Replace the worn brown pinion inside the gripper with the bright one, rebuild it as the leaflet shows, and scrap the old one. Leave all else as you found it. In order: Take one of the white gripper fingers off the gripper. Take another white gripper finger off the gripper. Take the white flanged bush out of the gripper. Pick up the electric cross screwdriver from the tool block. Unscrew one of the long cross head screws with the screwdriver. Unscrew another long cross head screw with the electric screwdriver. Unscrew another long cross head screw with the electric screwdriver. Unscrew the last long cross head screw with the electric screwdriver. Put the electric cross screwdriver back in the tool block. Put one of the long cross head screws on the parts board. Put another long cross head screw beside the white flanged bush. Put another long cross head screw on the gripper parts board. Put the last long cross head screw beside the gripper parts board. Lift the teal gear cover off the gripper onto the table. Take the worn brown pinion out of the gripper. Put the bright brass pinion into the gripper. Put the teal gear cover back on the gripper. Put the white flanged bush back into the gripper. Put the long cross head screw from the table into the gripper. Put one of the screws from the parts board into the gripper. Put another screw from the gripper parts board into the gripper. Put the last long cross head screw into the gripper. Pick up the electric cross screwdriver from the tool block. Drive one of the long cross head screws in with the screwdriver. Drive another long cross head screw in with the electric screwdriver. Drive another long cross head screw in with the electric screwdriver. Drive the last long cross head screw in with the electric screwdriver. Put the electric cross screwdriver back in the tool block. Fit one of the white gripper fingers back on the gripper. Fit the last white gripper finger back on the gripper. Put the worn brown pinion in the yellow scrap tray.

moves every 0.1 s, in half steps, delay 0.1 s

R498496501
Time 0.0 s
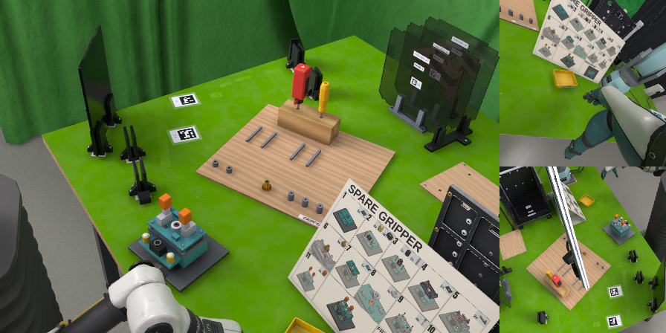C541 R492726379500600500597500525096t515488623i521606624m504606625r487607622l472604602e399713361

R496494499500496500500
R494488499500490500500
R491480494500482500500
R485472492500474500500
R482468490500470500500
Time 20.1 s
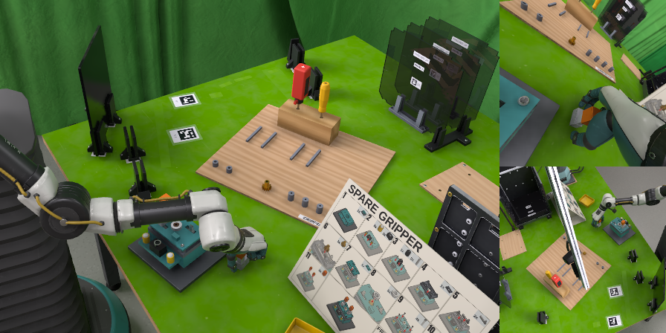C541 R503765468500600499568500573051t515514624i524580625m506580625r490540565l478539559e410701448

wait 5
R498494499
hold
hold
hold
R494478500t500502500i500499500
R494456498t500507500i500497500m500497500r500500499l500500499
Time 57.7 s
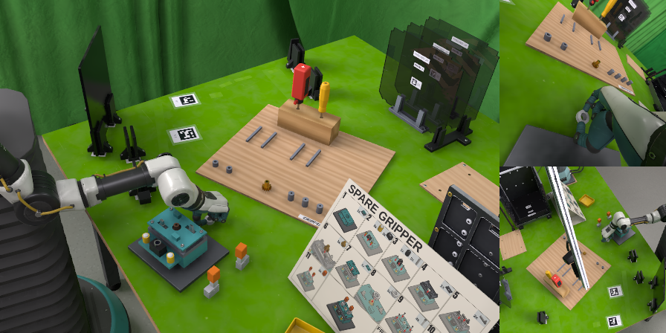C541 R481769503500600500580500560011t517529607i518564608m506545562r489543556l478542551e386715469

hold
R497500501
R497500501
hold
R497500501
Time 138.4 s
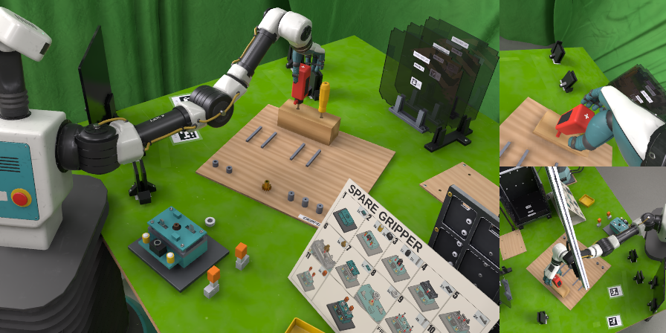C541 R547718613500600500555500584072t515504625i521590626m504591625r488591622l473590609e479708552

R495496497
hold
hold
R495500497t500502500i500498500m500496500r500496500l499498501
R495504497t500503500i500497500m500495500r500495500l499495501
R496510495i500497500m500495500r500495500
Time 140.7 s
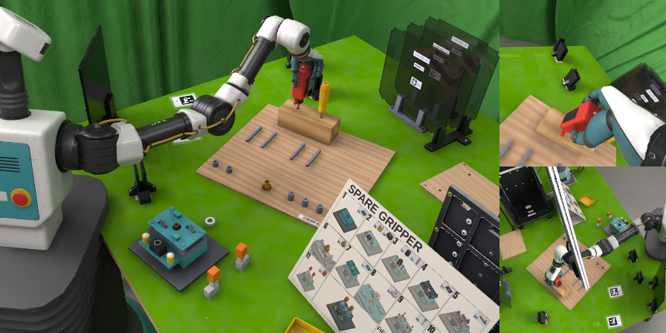C541 R546723613500600500554500584045t515516625i521576626m504576625r488576622l472578609e480714550

Rt500505500i500494500m500495500r500495500l500495500
Rt500502500i500498500m500499500r500494500l500493500
Rt501517497i500491498m500497499
Rt503532490i500484495m500493497
Rt504542484i500478493m500489496
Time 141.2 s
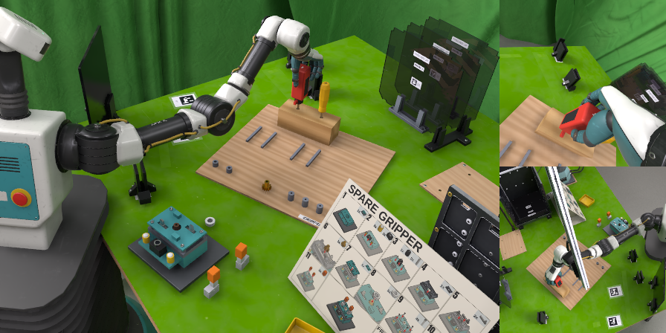C541 R546723614500600500554500584039t515518625i521572626m504572626r488568622l472570609e480714550

Rt504539485i499478493r500494498
Rt503539485i499474492m500486496r500493498l500498500
hold
Rl500498500
hold
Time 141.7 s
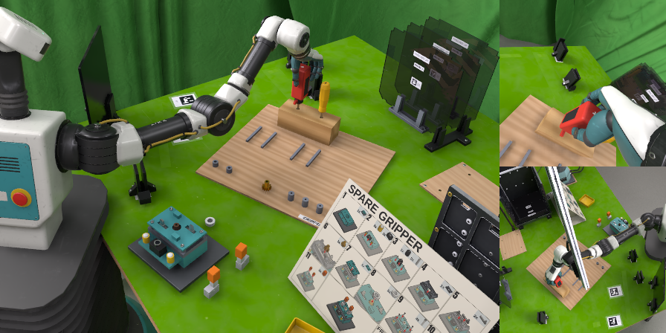C541 R546723613500600500554500584036t516521625i521572626m504572625r487566621l472567609e480714550

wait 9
R497488498
R497480498
R496470495t502540484m501486495
R494464494
R494458494
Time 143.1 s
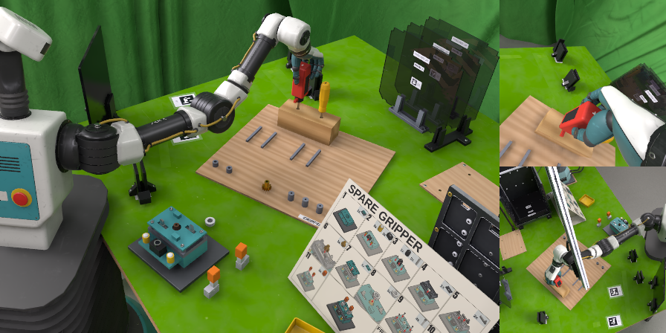C541 R546721614500600500554500584036t516522625i522572626m504572625r487565621l472567609e479712551

R495460497
R494462499
R494464499
R495462497
R497462498
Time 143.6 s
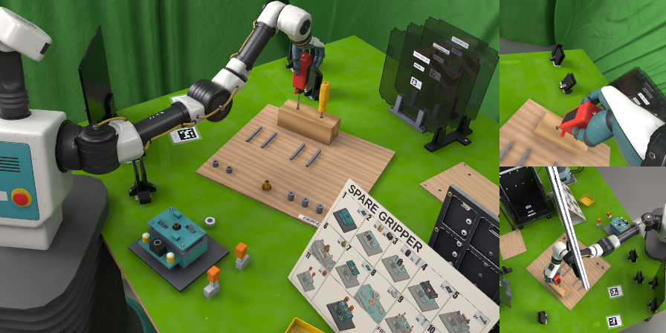C541 R546712614500600500554500584036t515522625i522572626m504573625r487564621l472567609e477704554

R497460498
R496460495
R494468494
R493478496
R495486497
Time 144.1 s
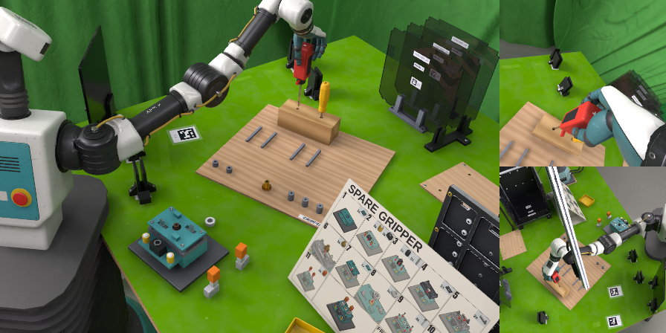C541 R546704614500600500554500584036t515522625i522572626m504573625r487564621l472567609e475693555

hold
hold
hold
Rm500485495r501498500
hold
R492494493
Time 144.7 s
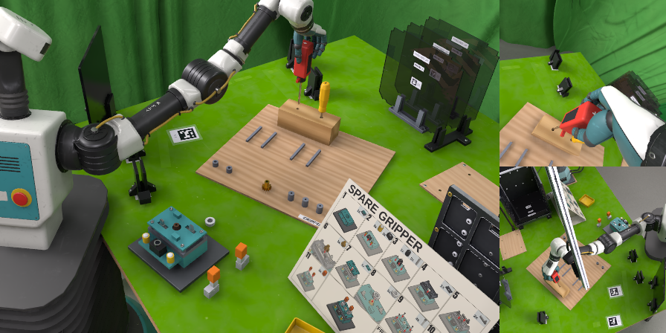C541 R546703614500600500554500584036t515522625i522572626m504573625r487564621l472567609e475691555

hold
hold
hold
R478496501
R461496508
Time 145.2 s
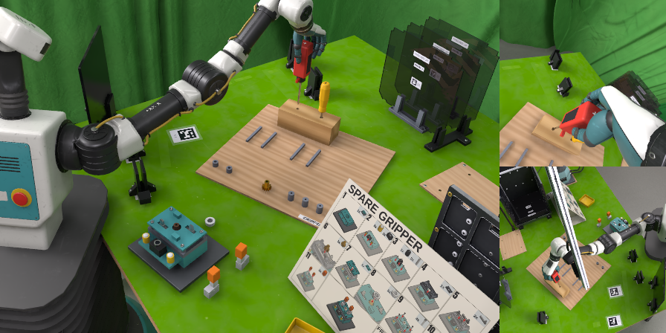C541 R546703613500600500554500584036t515522625i522572626m504573625r488564621l472567609e475692555

R444500514
R434500518500498500500
R430498517
R427496518
R427496518502498501500
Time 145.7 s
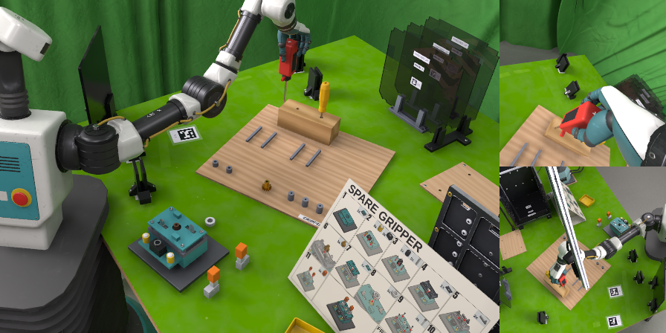C541 R533704617501600500553500585036t515522625i522572626m504573625r488564621l472567609e473706558

R430496517
R444496514
R460496509
R477496503
hold
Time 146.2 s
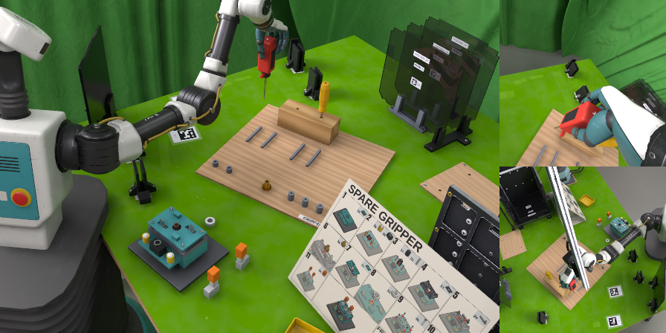C541 R518704621501600500553499585036t515522625i522572626m504572625r488564621l472567609e469714561

hold
hold
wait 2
R500492500
hold
hold
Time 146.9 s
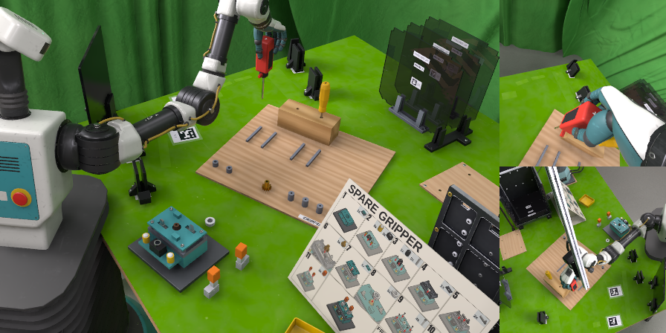C541 R517705622500600500553500585036t515522625i522572626m504573625r488564621l472567609e469714561

Rt504540484i498474491r501497500
hold
hold
Rr501500500 B497503500
Rr500501500 B490513500
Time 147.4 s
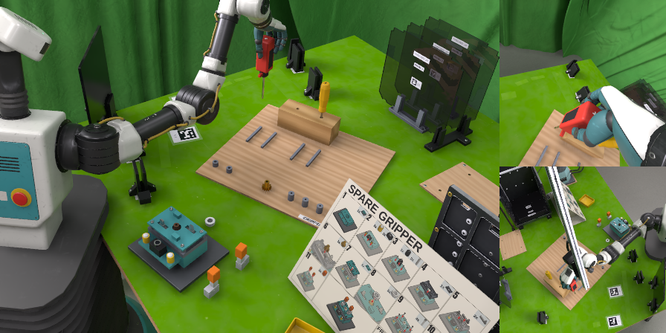C541 R518704622500600500553500585036t516522625i520572626m504572625r488563622l472567609e469714562

B480525500
Rr500499500 B473534500
B471536500
B475531500
B484520500
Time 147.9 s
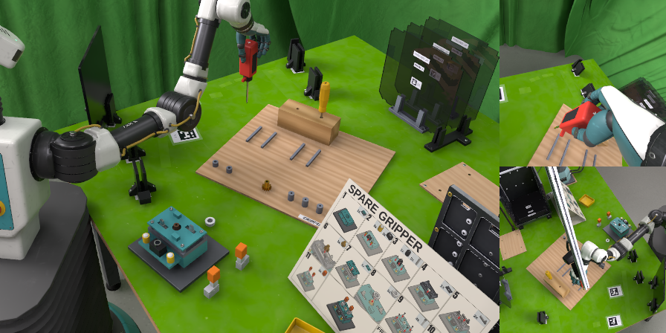C541 R502703612501600501553499585036t516522625i520572626m504572625r487564622l472567609e454714552

Rr501501500
hold
hold
Rt503539484r501498499
R487482490
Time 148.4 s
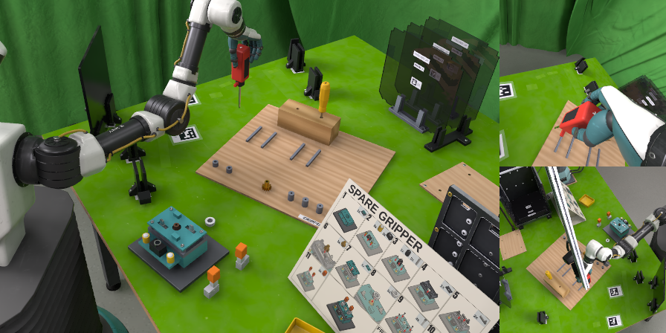C541 R499706610500600500553500585036t516522625i520572626m504572625r488564622l472567609e449713548

hold
hold
hold
hold
hold
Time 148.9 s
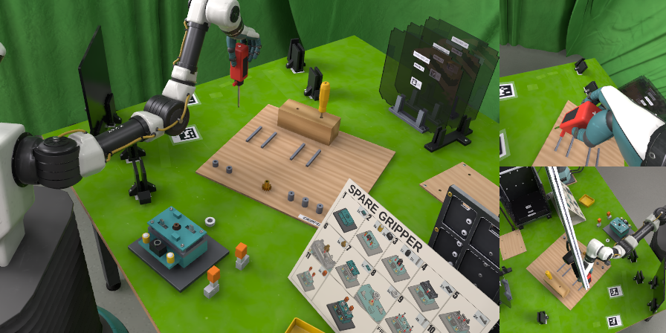C541 R498705609500600500553500585036t516522624i520572626m504572625r488564621l472567609e449714548

hold
R497494498
R497496498
hold
Re500494496
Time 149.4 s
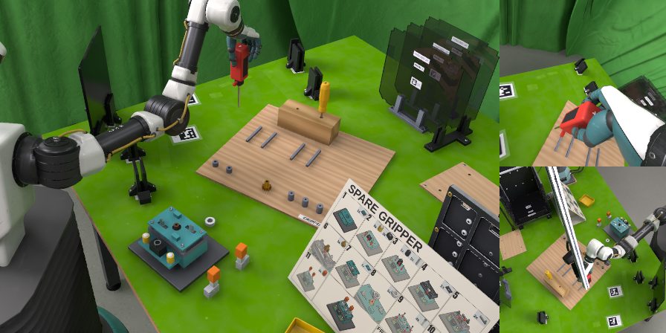C541 R498705609500600500553500585036t516522624i520572626m504572625r488564621l472567609e449714548

Re501492491
R498494496e500490488
Re500492488
Rt502539485r501498500e500490488
Re500488488
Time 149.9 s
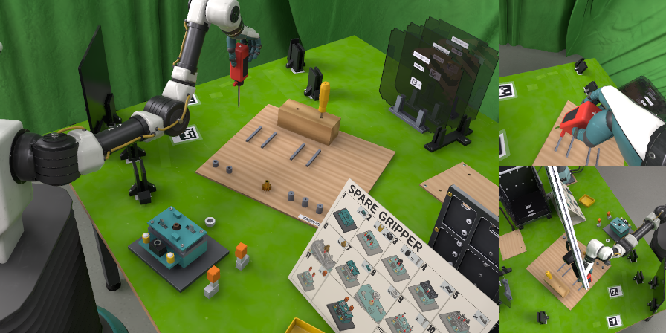C541 R498705609500600500553500585036t516522624i520572626m504572625r488564621l472567609e449713546

Re499488486
R497496498m501485494r501500500e498484483
Re499482481
Re499482481
Re499482481
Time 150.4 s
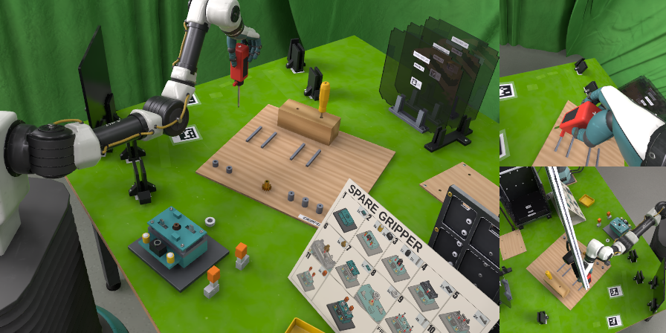C541 R498705609500600500553500585036t515522624i520572626m505572625r488564622l472567609e449710542

Rr500498499e498478480
Re498476480
Re498476480
Re497476482
Re497474482
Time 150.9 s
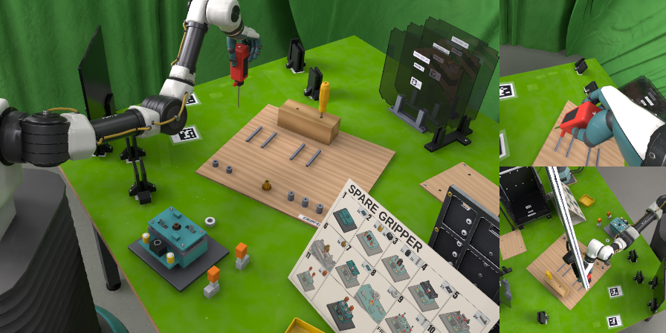C541 R498705609500600500553500585036t515522624i520572626m505572625r488563621l472567609e448705537

Re497474482
Re497472482
Re497470482
Re496470484
Re496470484
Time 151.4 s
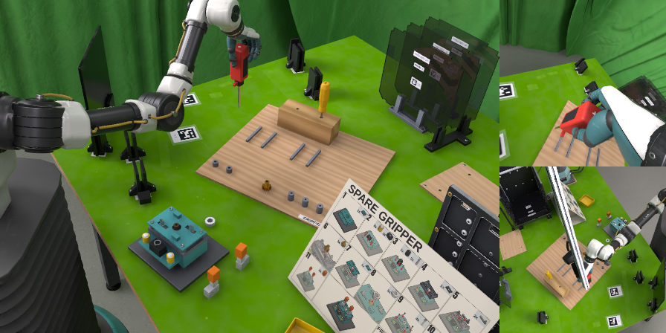C541 R498705609500600500553500585036t515522624i520572626m505572625r488563621l472567609e447699532

Re495470485
R498494496e495468485
Re495468485
Re494466487
Re494466490
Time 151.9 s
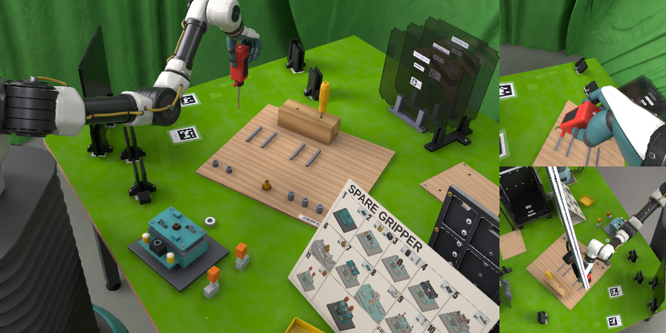C541 R498705609500600500553500585036t515522624i520572626m505572625r488563621l472567609e446692528

Re494466490
Re494466490
R497492498e493464492
Re493462492
Re495462493
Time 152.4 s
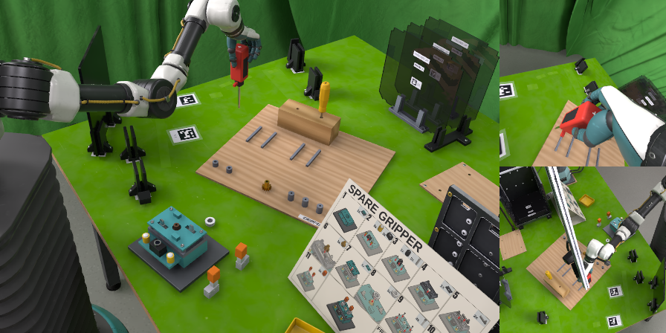C541 R498705609500600500553500585036t515521624i520572626m505572625r488563621l472567609e444684525

R498494496e495462493
Re494462494
Re495464497
Re497470498
Re497474498
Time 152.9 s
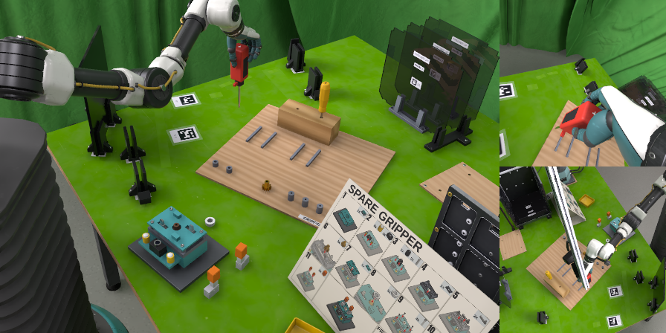C541 R498705609500600500553500585036t515522624i520572626m505572625r488563621l472567609e442675523

Re498476499
R497490498e497478501
Re499482502
Re499482502
hold
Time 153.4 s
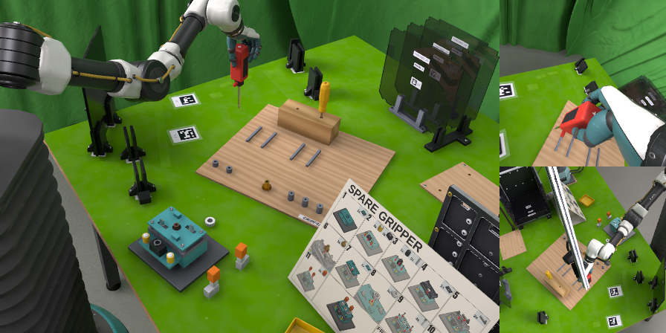C541 R498705609500600500553500585036t515522624i520572626m505572625r488563621l472567609e441670522

Re501486503
hold
hold
hold
hold
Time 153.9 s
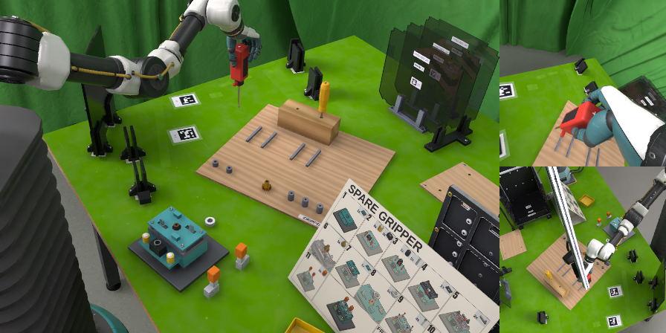C541 R498705609500600500553500585036t515522624i520572626m505572625r488563621l472567609e441668522

hold
hold
B498499501
B495498503
B491496505
B487494506
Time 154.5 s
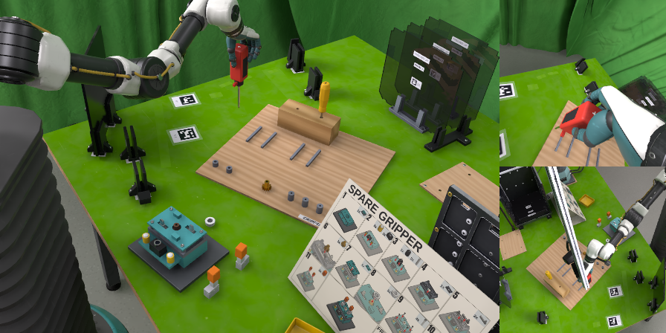C541 R498705609500600500552500585036t515522624i520572626m505572625r488563621l472567609e441668521

B482492508
B478490510
B475488512
B472487514
B468485516
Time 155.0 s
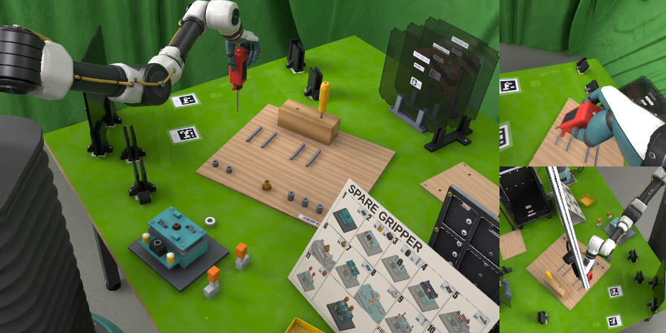C541 R497705603500600500549500587036t515522624i520572626m505572625r488563621l472567609e444669513

B466484517
B463482518
B460481520
B457480521
B455479522
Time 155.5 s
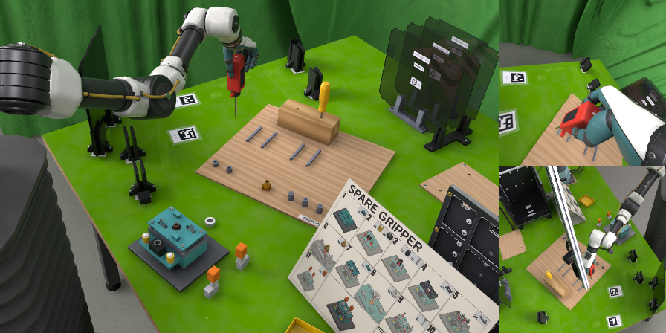C541 R495705593500600500543500590036t515522624i520572626m505572625r488563621l472567609e448669500

B453477523
B453477523
B451477524
B450476525
B448475526
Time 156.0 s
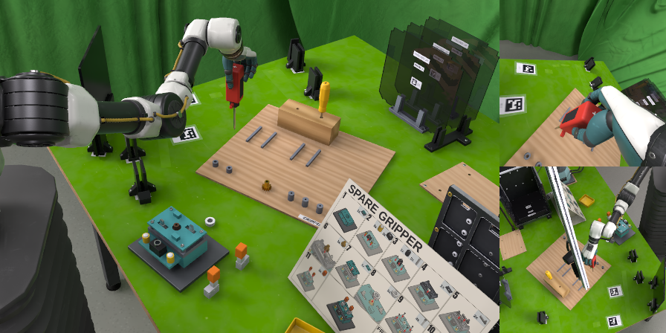C541 R495705578500600500535500594036t515522624i520572626m505572625r488563621l472567609e455668482

B449476525
B449476525
B449475525
B449475525
B451477525
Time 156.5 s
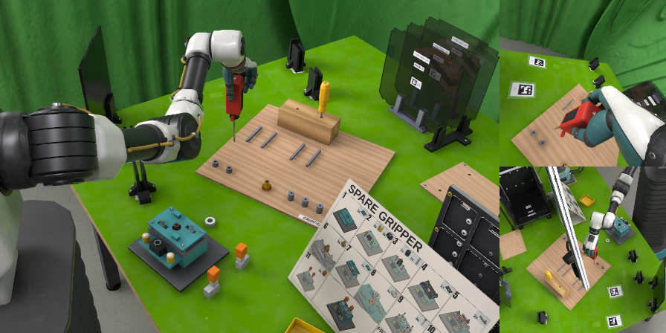C541 R495705563500600500526500597036t515522624i520572626m505572625r488563621l472567609e465668464

B453478524
B455478523
B456479521
B457480521
B460481520
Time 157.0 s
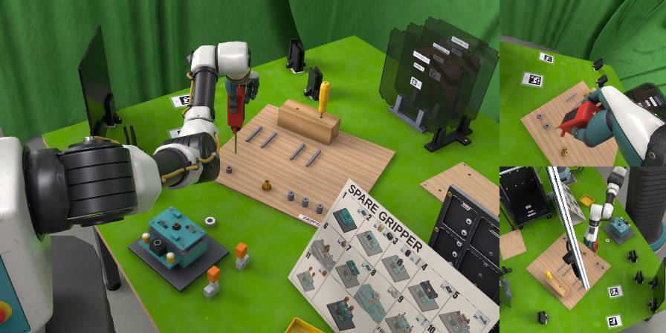C541 R497705550500600500517500598036t515522624i520572626m505572625r488563621l472567609e476668448

B463482518
B466484517
B469486515
B472487514
B476488512
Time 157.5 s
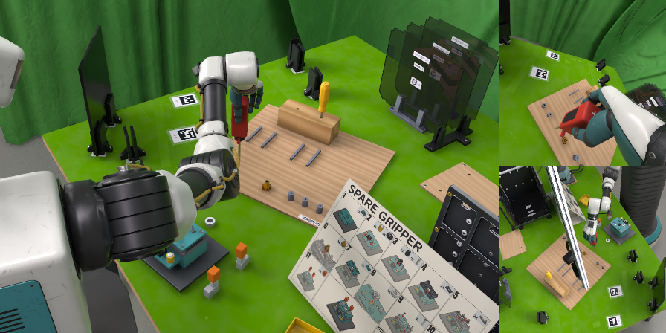C541 R499705539500600501511499599036t515522624i520572626m505572625r488563621l472567609e485668436

B480490510
B483492508
B487495506
B491496505
B495498503
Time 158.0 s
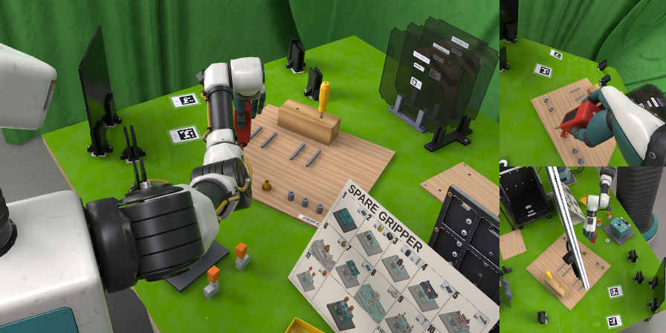C541 R501705533500600500507500600036t515522624i520572626m505572625r488563621l472567609e490668430

hold
hold
hold
hold
hold
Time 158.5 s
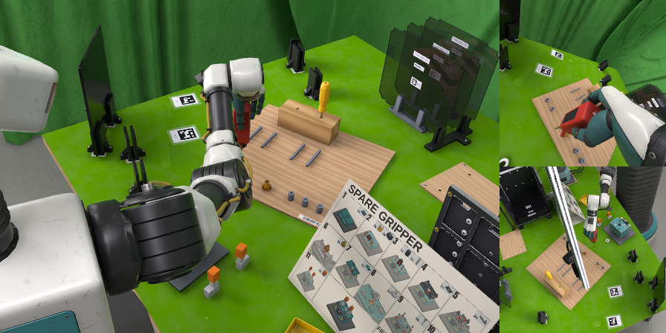C541 R500705533500600500507500600036t515522624i520572626m505572625r488563621l472567609e491668429

hold
Rt501539485m499485495r501498500
hold
hold
Rt502539485r501500500 E507506
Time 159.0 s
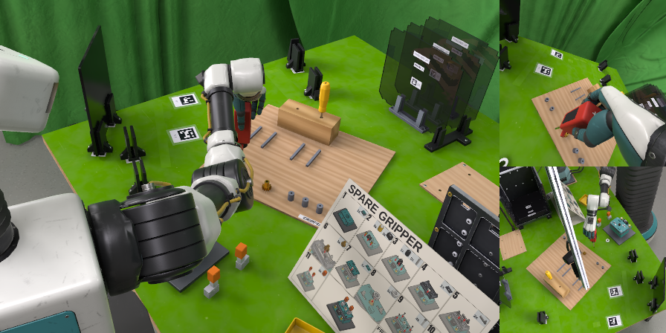C541 R501705533500600500507500600036t515522624i520572626m504572625r488563621l472567609e491668429

E526523
E549542
E562553
E552544
hold
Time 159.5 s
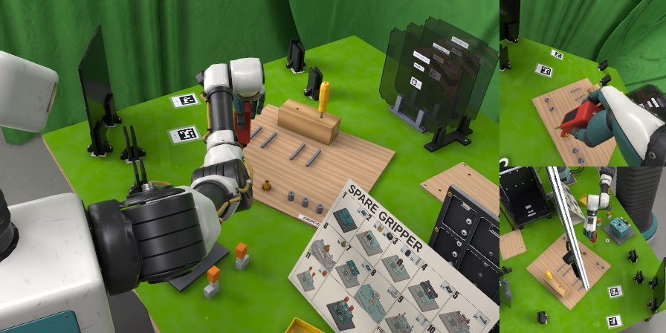C541 R500705533500600500507500600036t514522624i520572626m503572625r488564622l472567609e491668429

hold
hold
hold
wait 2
R498492494
R488490489500492500500
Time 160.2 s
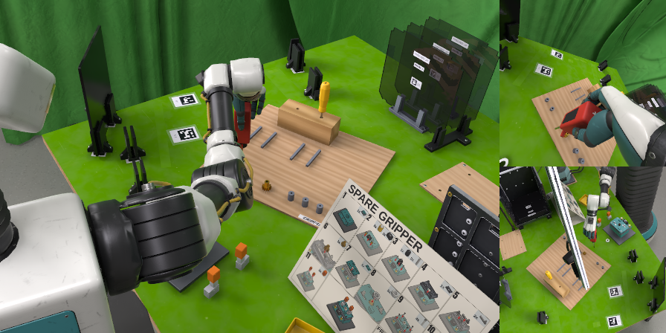C541 R501705533500600500507500600036t514522624i520572626m503572625r488564622l472567609e491668429

R475486480500484500500
R460482472500476500500
R450476467500472500500
R445474462500468500500
R444474460500466500500
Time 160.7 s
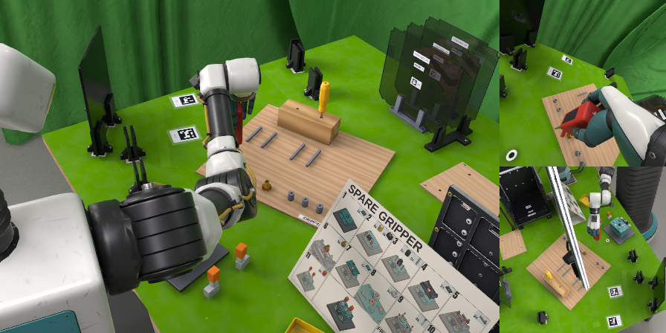C541 R494702528500600500492500600036t514522624i520572626m503572625r488564622l472567609e493672426

R444476460500466500500
R447476462500466500500
R447474462498466501500
R447472462498466501500
R447474462500466500500
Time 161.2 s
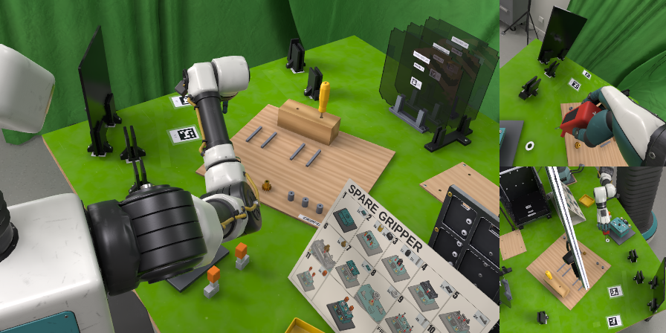C541 R480697519501600501463500593036t514522624i520572626m503572625r488564622l472567609e495676422

R449478461500466500500t504539485i500474492r501498500
R457482461500466500500
R467488460498466501500
R473494460498468501500r500501500
R476496461500468500500
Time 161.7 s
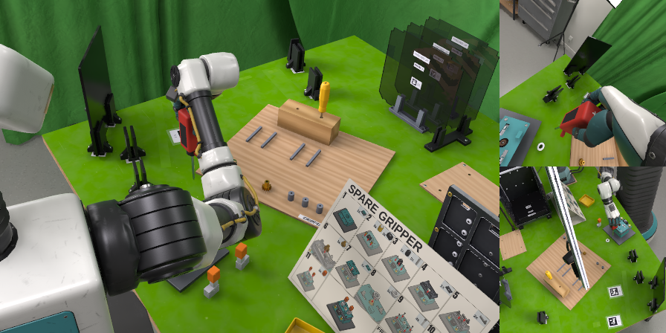C541 R469694510501600501437500578036t515522624i521572626m503572625r488563622l472567609e495678420

R476496461500466500500
R477496459500466500500r501499500
R478496461500466500500
R478496463498468501500
R476496463499466502500
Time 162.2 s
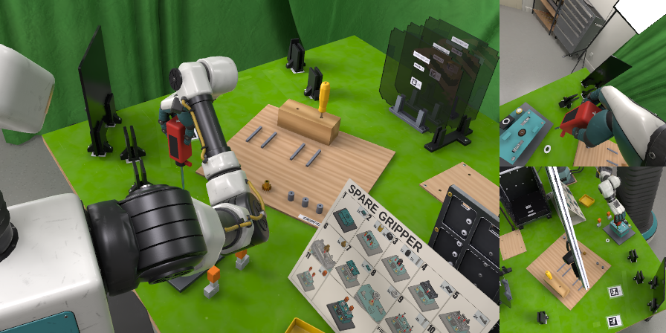C541 R463694500501600501417500556036t515522624i521572626m503572625r488564622l472567609e498680418

R476498461500468500500r500501500
R481496470500474500500
R485496479500482500500
R493494490r501499499
hold
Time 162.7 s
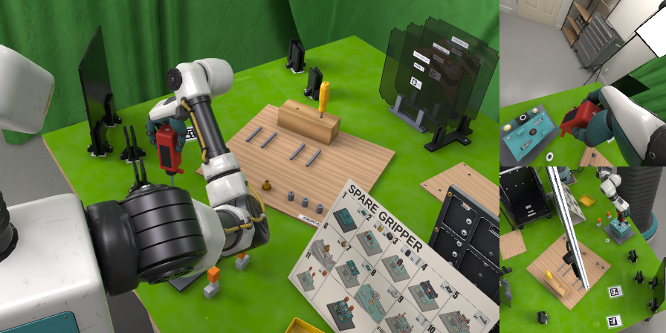C541 R459695493500600501406500534036t515522624i521572626m503572625r488564622l472567609e498680417

R499494496498500501500r501498499
hold
hold
R499498498
R499504498
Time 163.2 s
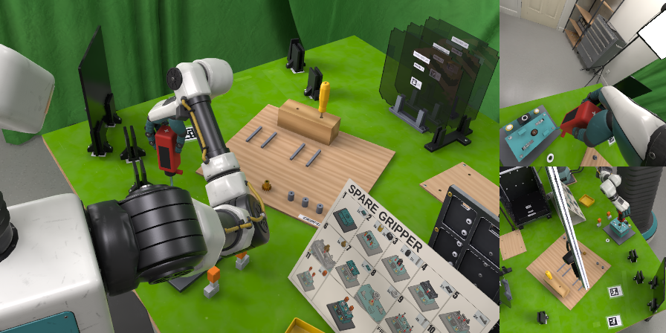C541 R458695492500600500406500533036t515522624i521572626m503572625r488564621l472567609e498680418

R497510497
R497512497
R497512497
R499512496502500499500
R497508497
